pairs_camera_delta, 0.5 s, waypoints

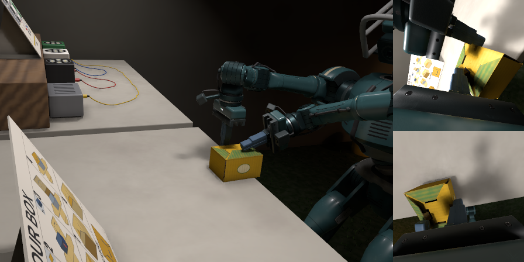R 84 36 1060, -9 93 36, -41 -36 84, 0. L 136 40 993, -90 39 -20, 21 78 59, 0. Base. Camera 474, 9 -93 -36

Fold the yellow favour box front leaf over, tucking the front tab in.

R: position x=+0 y=+0 z=+0 rotation rx=+0.2 ry=+0.0 rz=+0.2 | L: position x=-1 y=+2 z=-2 rotation rx=+0.5 ry=+0.1 rz=-0.4 grip=+1 | base forward=+1 left=+0 turn_left=+0.0
